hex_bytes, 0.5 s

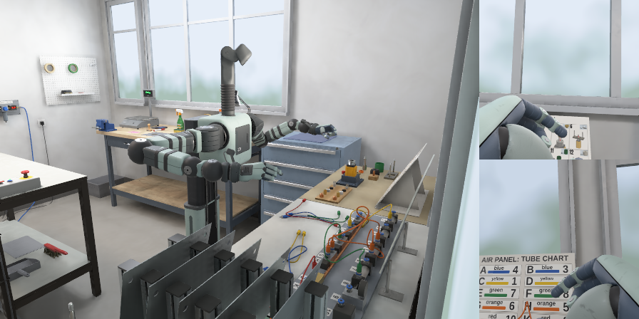R 112 314 1019, 83 41 37, 54 -46 -70, 17, tips 12 19 104, 13 60 105, 6 36 62, -8 34 55. L 475 313 1701, 15 42 -89, -89 45 6, 17, tips 13 -19 105, 13 -60 105, 6 -37 62, -8 -34 55. Base. Camera 632, 0 25 97, 100 1 0

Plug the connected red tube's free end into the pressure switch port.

7ED8017EB800800800CB280080080080080080080080080080080080081B80B809800800800C9C8008008008008008008008008008008008007554BE560
